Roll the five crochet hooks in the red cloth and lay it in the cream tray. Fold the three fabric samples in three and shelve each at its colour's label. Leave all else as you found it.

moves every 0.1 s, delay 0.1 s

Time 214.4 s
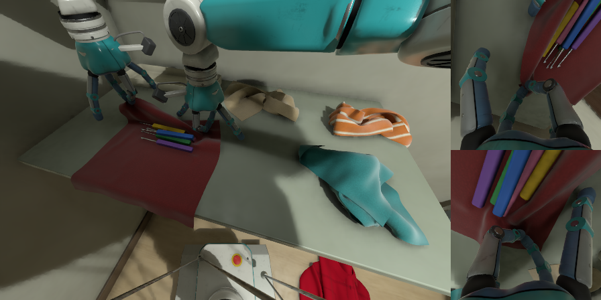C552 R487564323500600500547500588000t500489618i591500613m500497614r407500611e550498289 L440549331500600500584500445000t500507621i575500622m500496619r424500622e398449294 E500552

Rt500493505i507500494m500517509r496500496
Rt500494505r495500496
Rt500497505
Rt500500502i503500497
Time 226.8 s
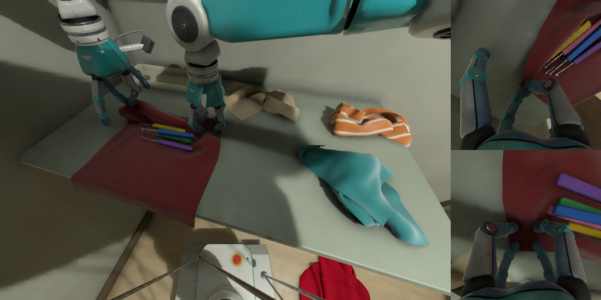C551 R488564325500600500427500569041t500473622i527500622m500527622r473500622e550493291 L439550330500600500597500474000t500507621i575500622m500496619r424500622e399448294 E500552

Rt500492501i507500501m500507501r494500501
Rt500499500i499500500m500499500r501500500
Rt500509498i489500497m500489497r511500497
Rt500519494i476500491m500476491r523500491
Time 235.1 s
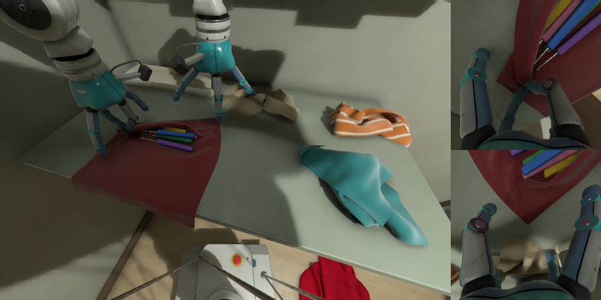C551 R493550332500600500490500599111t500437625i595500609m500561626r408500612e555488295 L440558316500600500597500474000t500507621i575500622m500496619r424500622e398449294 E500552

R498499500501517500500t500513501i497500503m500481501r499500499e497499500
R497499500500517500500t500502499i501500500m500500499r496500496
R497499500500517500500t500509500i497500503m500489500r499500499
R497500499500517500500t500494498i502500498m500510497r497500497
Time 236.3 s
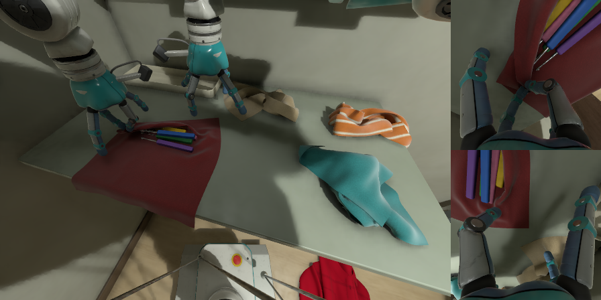C551 R489551333500600500564500577099t500444623i594500610m500557624r404500609e550490293 L440558316500600500597500474000t500507621i575500622m500496619r424500622e398449294 E500552

R496500499500517500500t500515500i499500501m500475499r504500503
R496501499500517500500t500499500i502500498m500497500r500500501
R495501498500517500500t500509499i500500499m500485498r503500502e494499499
R494501498500517500500t500494499i503500497m500511499r497500498
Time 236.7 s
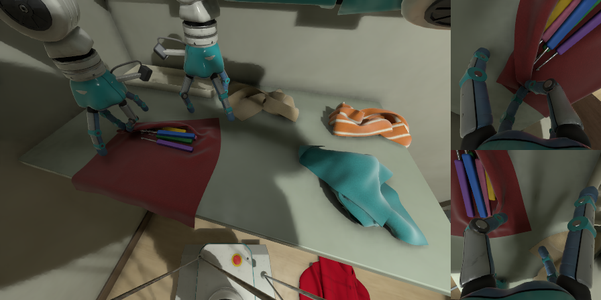C551 R487552332500600500582500557078t500452624i594500611m500543624r406500610e547491291 L440558316500600500597500474000t500507621i575500622m500496619r424500622e398449294 E500552

R495501498500518500500t500499499m500506499
R494502497500518500500m500509500
R493504496500516500500t500502500i502500498m500501500
R491509495501513500500i502500498
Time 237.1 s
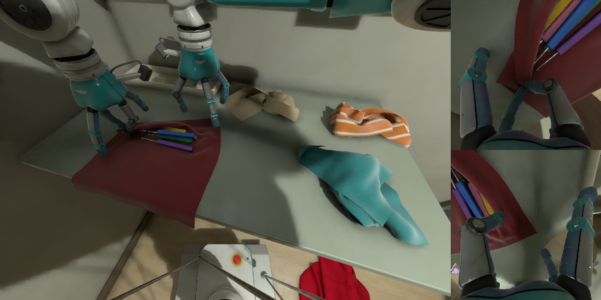C551 R485553331500600500594500534085t500450623i593500611m500549623r403500608e544491290 L440558316500600500597500474000t500507621i575500622m500496619r424500622e398449294 E500552

R490514494501510500500t500502500i503500497m500499500
R492514495500505500500t500507500i503500497m500490500r501500501
R496511496500502500500t500501500i504500496m500498500r501500500
R499505498t500507500i503500497m500489499r501500501
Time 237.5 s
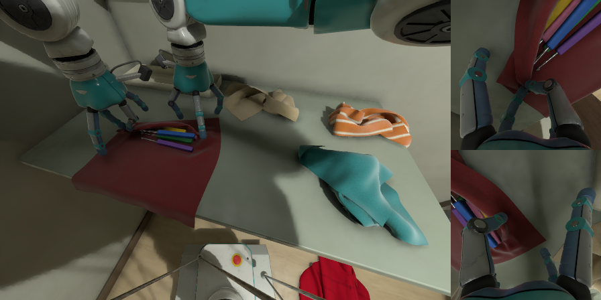C551 R481559330500600500598500522076t500455623i592500612m500544623r404500609e539493287 L440558316500600500597500474000t500507621i575500622m500496619r424500622e398449294 E500552

Rt500498500i504500496m500504500r499500499
Rm500504500
Rr498500498
hold
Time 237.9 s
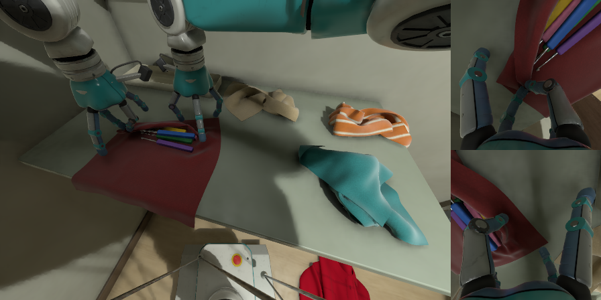C551 R481560329500600500598500521077t500455623i592500612m500545623r405500610e538493287 L440558316500600500597500474000t500507621i575500622m500496619r424500622e398449294 E500552

R500498499
Rr498500498
hold
R500498500
hold
R499497499
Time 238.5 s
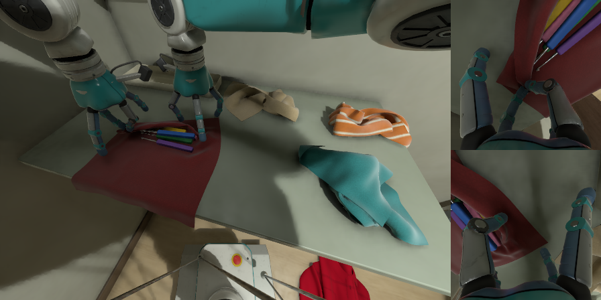C551 R481560330500600500598500522079t500454623i592500612m500546623r405500610e538493287 L440558316500600500597500474000t500507621i575500622m500496619r424500622e398449294 E500552

hold
R502498499500499500500
R506498498500498500500
R510498495500496501500
R514497493501494501500
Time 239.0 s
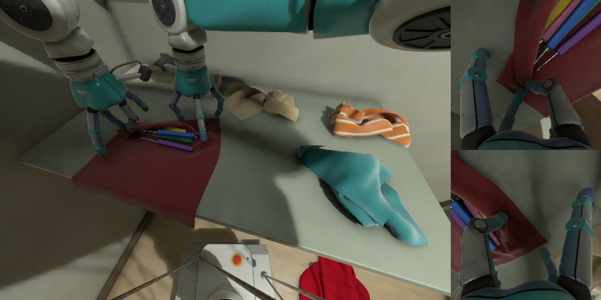C551 R482560329500600500597500523079t500454623i592500612m500546623r405500610e540494287 L440558316500600500597500474000t500507621i575500622m500496619r424500622e398449294 E500552

R516496493501493501500
R516496493500492501500
R515497492500489501500e525504504
R513498492500487502500
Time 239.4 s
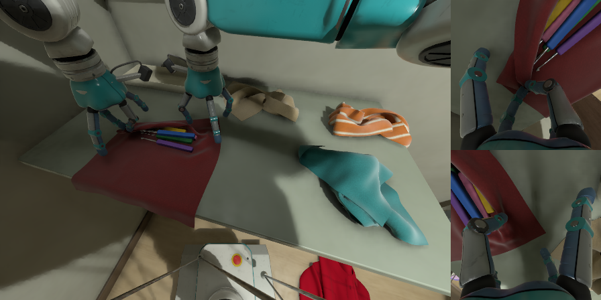C551 R488559327498600501594501533079t500454623i592500612m500546623r405500610e551498289 L440558316500600500597500474000t500507621i575500622m500496619r424500622e398449294 E500552

R508498493501485501500
R504498495501484501500
R501498495500484500500
R501498495500485500500
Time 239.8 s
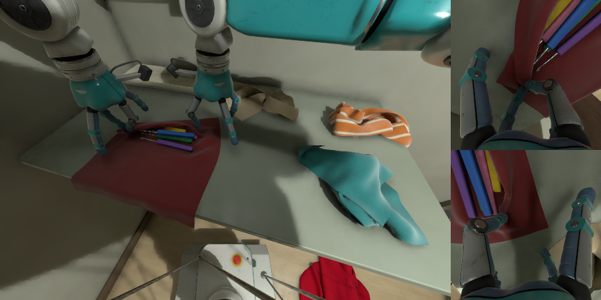C551 R492559324496600502585503553079t500454623i592500612m500547623r405500610e558499290 L440558316500600500597500474000t500507621i575500622m500496619r424500622e398449294 E500552

R500498495501485500500
R500499494501484500500
R499499495501484501500
R500499496501484501500
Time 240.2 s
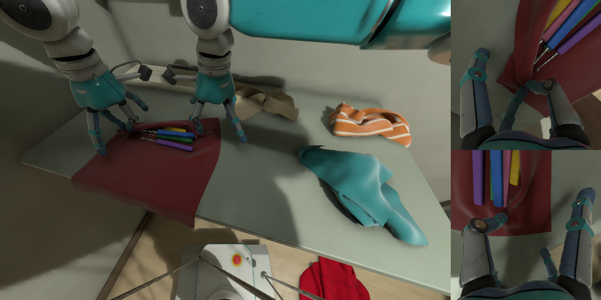C551 R492559322496600501570502572079t500454623i592500612m500547623r405500610e560499290 L440558316500600500597500474000t500507621i575500622m500496619r424500622e398449294 E500552

R499500497501484500500
R498501497501484500500m500499500
R495502498501484501500
R493503498501484501500
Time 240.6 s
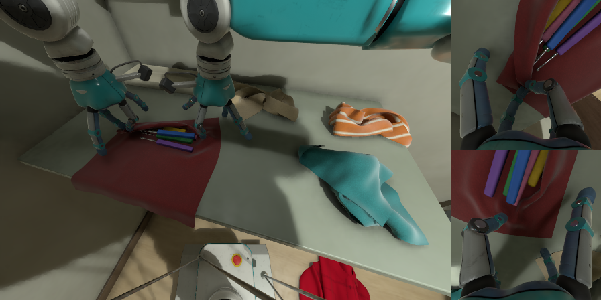C551 R492560321495600502550501586079t500454623i592500612m500546623r405500610e560498291 L440558316500600500597500474000t500507621i575500622m500496619r424500622e398449294 E500552

R493502499501487501500e494496502
R494501499501490500500
R496500500501494500500
hold
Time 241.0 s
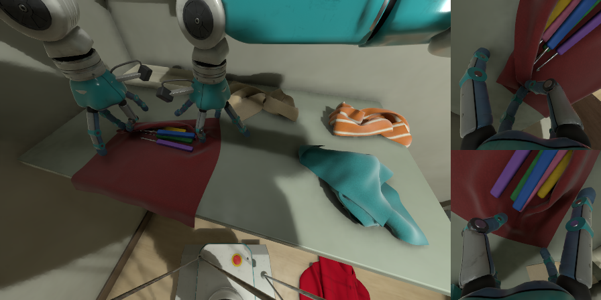C551 R489561321493600502532500595079t500454623i592500612m500546623r405500610e558497291 L440558316500600500597500474000t500507621i575500622m500496619r424500622e398449294 E500552

hold
R500498499500500500500
R500499499
R500500499
R499501498
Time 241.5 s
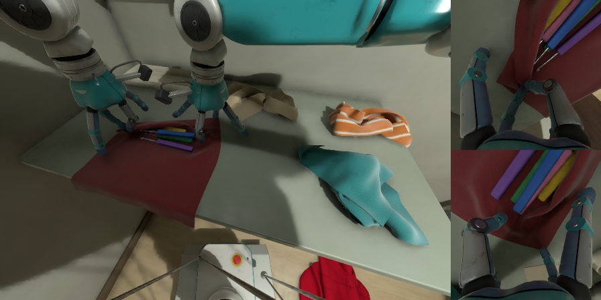C551 R489562321493600502530500595079t500454623i592500612m500546623r405500610e558497291 L440558316500600500597500474000t500507621i575500622m500496619r424500622e398449294 E500552

R499502498
R499502499
R498501499
R498501499
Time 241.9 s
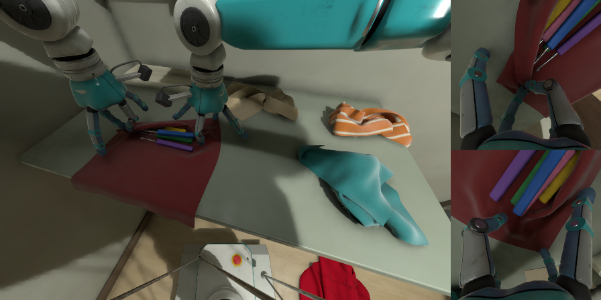C551 R488563321493600502530500595079t500454623i592500612m500546623r405500610e557498290 L440558316500600500597500474000t500507621i575500622m500496619r424500622e398449294 E500552

hold
hold
R500500498t500503500m500497500r498500498
R499500497t500512499i503500497m500483498r499500499
Rt500524495i501500499m500466491r502500501
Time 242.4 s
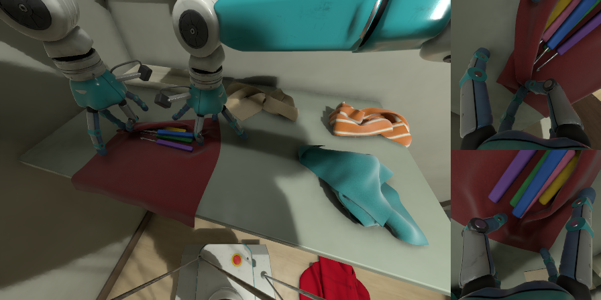C551 R488564320493600502530500595079t500454623i592500612m500546623r405500610e556498290 L440558316500600500597500474000t500507621i575500622m500496619r424500622e398449294 E500552

R499499496t500533488i498500502m500454480r504500503
Rt500529489i496500503m500463482r506500504
R500498498t500490504i507500494m500516506r496500497
R499498498i507500494r494500495
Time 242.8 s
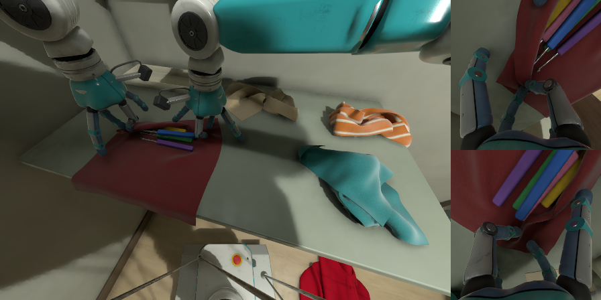C551 R487564319493600502530500595007t500486614i589500614m500506609r412500615e556498290 L440558316500600500597500474000t500507621i575500622m500496619r424500622e398449294 E500552

R499498497t500483509i506500495m500526514
Rt500494502i503500497m500513504
R500499497t500480501i501500499m500501501r495500495
R500499497t500479500
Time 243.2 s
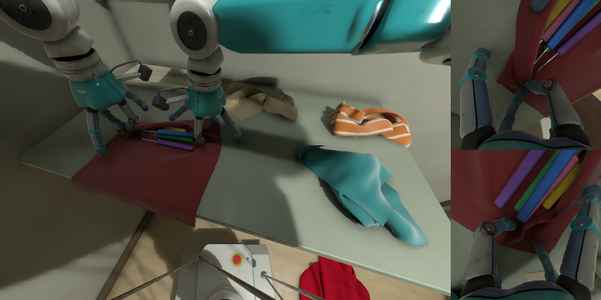C551 R487564319493600502530500595046t500471623i595500609m500530623r409500613e557498290 L440558316500600500597500474000t500507621i575500622m500496619r424500622e398449294 E500552

Rt500489500m500496501
R500500497t500508500
R499500497m500496501
R499500497t500512500m500496500
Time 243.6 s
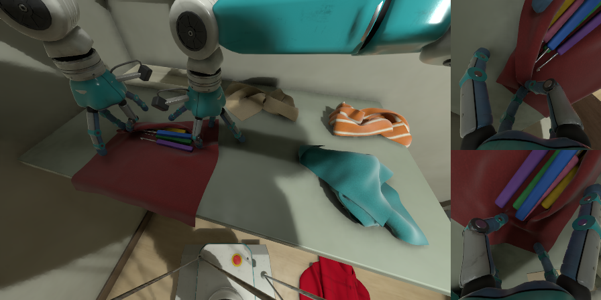C551 R487564318493600502530500595058t500457623i596500608m500528623r408500612e557499290 L440558316500600500597500474000t500507621i575500622m500496619r424500622e398449294 E500552

R499500497t500513500m500496500
R500500497t500507498m500491497
Rt500517493i496500503m500474488r498500498
Rt500525486i495500504m500462475r501500501
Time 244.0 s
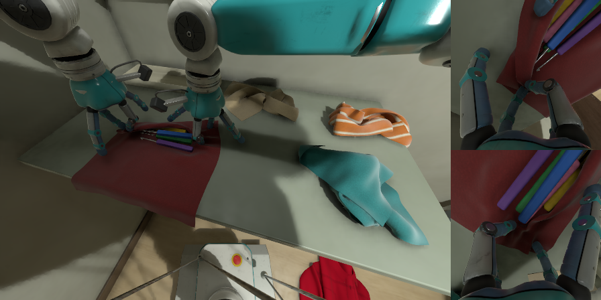C551 R487564317493600502530500595039t500472623i596500608m500524623r408500612e557499290 L440558316500600500597500474000t500507621i575500622m500496619r424500622e398449294 E500552

Rt500524487i495500504m500467477r503500503
Rt500513495i495500504m500484491r504500503
Rt500505500i495500504m500495500r505500503
Rt500501501i495500504m500499503r504500503
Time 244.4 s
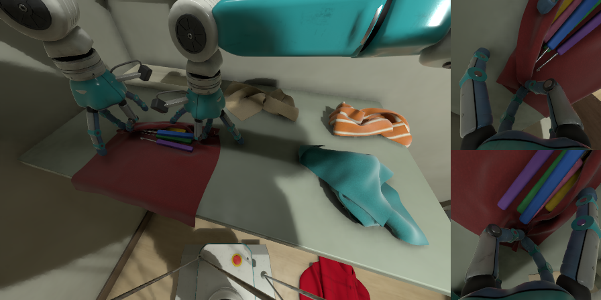C551 R487564317493600502530500595000t500488616i591500612m500499611r411500615e557499290 L440558316500600500597500474000t500507621i575500622m500496619r424500622e398449294 E500552

Rt500502501i494500504m500501504r505500503
Rt500502502i494500504m500502506r505500503
Rt500501502i494500504m500504506r503500502
Rt500500502m500502504
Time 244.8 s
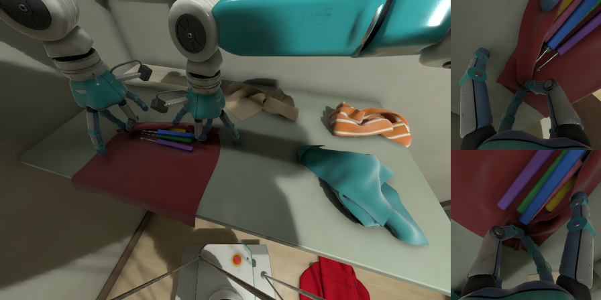C551 R487564317493600502530500595000t500488619i585500617m500500616r416500618e557499290 L440558316500600500597500474000t500507621i575500622m500496619r424500622e398449294 E500552

Rt500501502i499500500m500501503r500500499
Rt500501501i503500498r497500498
Rt500500501i505500497m500501502r496500497
Ri506500496
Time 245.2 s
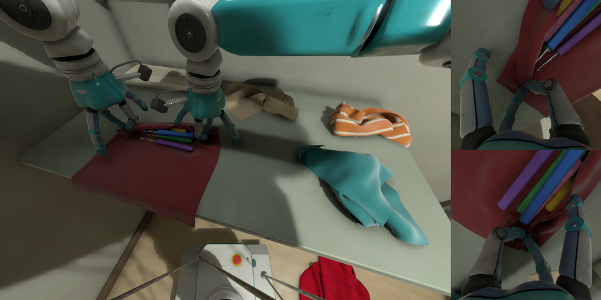C551 R487564317493600502530500595000t500489622i582500619m500502621r416500618e557499290 L440558316500600500597500474000t500507621i575500622m500496619r424500622e398449294 E500552

Ri506500496r496500497
Ri505500496m500501501r496500497
Ri505500496r496500497
Rt500498501m500503501r496500497
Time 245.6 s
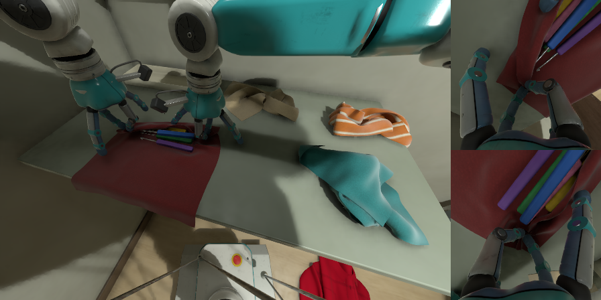C551 R487564317493600502530500595001t500489622i589500614m500503621r411500614e557499290 L440558316500600500597500474000t500507621i575500622m500496619r424500622e398449294 E500552

Rt500495501i504500497m500510502r496500497
R500498499t500492501i505500496m500516502r495500496
Rt500491501m500517501
Rt500492501m500515501
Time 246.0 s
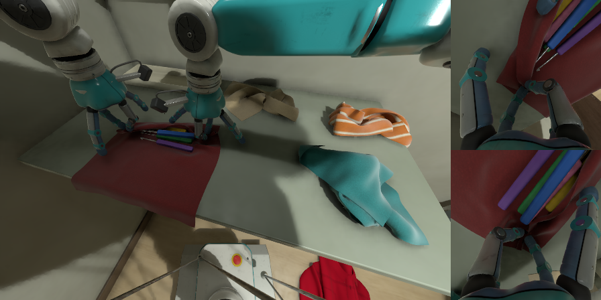C551 R487564317493600502530500595009t500486622i594500610m500508622r406500611e557499290 L440558316500600500597500474000t500507621i575500622m500496619r424500622e398449294 E500552

Rt500494500m500512500r499500499
Rt500495501m500509501
R500499499t500498501
Rt500505498m500493497
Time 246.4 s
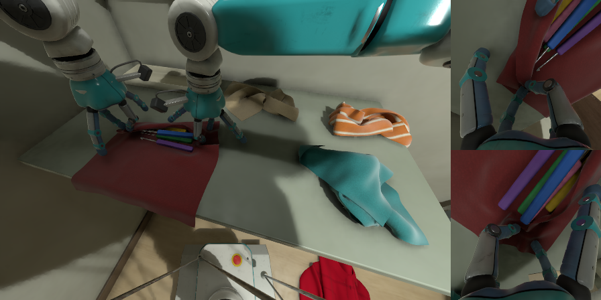C551 R487564317493600502530500595031t500478623i596500609m500523622r404500609e557499290 L440558316500600500597500474000t500507621i575500622m500496619r424500622e398449294 E500552

R500499498t500517492i498500502m500476488r503500502
Rt500526484i495500504m500463476r505500504
Rt500523484m500468476r505500504
Rt500512493i495500504m500484490r505500504
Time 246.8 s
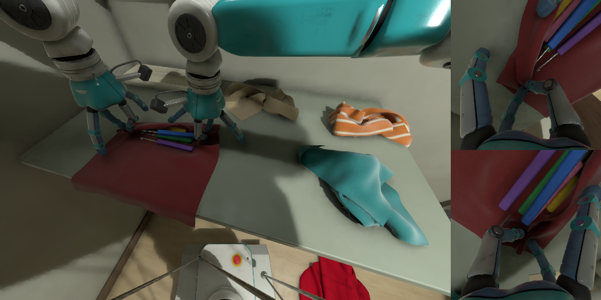C551 R487564317493600502530500595000t500492616i595500610m500505614r407500611e557499290 L440558316500600500597500474000t500507621i575500622m500496619r424500622e398449294 E500552

Rt500514491i495500504m500481487r505500504
Ri495500504r506500504
R499498498t500518488i494500504m500478484r506500504
Rt500520487i495500503m500477483r506500504
